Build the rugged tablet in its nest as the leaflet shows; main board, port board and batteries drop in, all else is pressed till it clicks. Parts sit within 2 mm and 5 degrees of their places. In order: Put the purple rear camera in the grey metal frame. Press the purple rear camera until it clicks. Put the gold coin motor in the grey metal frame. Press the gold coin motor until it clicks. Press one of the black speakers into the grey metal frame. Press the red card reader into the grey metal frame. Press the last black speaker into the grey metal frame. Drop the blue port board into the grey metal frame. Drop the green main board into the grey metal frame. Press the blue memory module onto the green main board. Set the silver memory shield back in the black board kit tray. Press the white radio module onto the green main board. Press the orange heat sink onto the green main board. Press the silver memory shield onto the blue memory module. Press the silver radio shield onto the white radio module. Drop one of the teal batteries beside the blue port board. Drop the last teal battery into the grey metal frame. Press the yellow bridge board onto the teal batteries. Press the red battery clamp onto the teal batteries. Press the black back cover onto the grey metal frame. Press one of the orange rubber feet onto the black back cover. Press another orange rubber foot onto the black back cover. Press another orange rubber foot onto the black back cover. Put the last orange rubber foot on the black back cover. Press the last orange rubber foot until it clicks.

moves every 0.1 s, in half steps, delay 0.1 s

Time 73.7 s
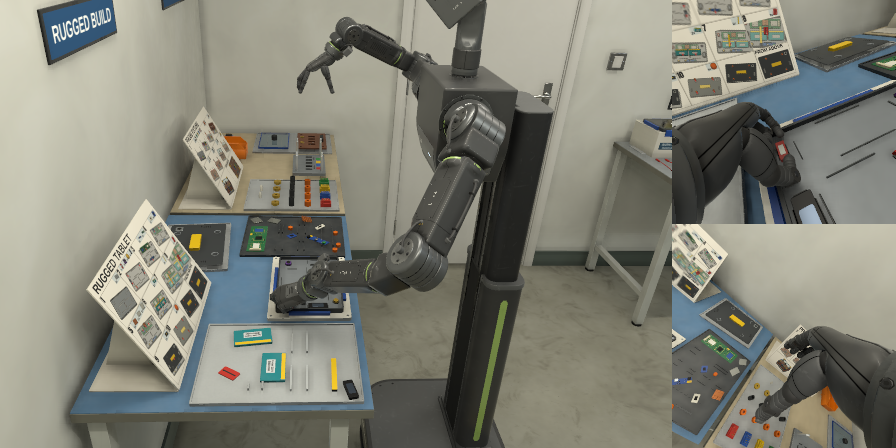C527 R489601679500600500400500495080t513490603i518589604m503589605r489590602l476588586e574588710 L476711549499587549600500502017t513481590i515440592m505463557r492465550l481466546e544636480

L499498496479500500500
L499496496467500499500t500497500i500505500
L500498497465500498500t500498500i500505500r500500501
L500500497473500499500
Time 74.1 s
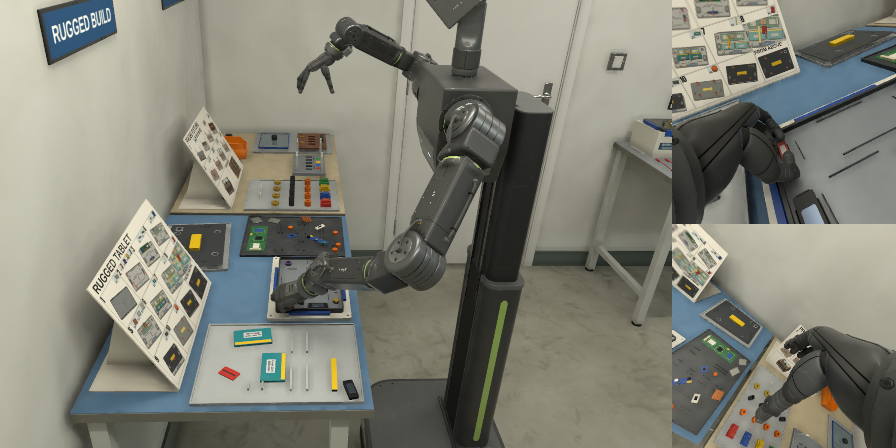C527 R489601679500600500400500495080t513490603i518589604m503589605r489590602l476588586e574588710 L476711548499592540600500502009t514476591i515447592m505463562r492466555l482468550e542635481

L502506499t500498500i500505500
L503508497t500497500i500503500
L503508497t500497500
L503506497t500497500i500501500
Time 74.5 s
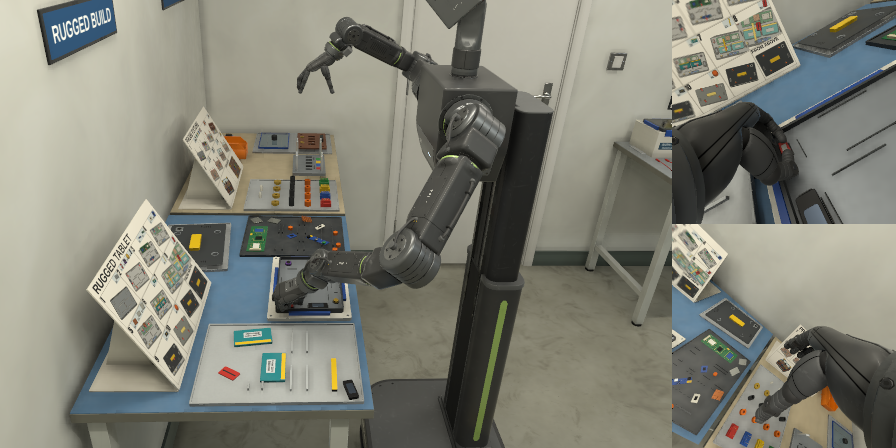C527 R489601679500600500400500495080t513490603i518589604m503589605r489590602l476588586e574588710 L476712548500595531600500502004t514474591i515452592m506463562r492466556l482468550e541636482

L502504499t500496500
Lt500501500
Lt501498499i501504498m500500499r500500499l500499499
Lt500495498i501506497m500500497r500500497l500500498
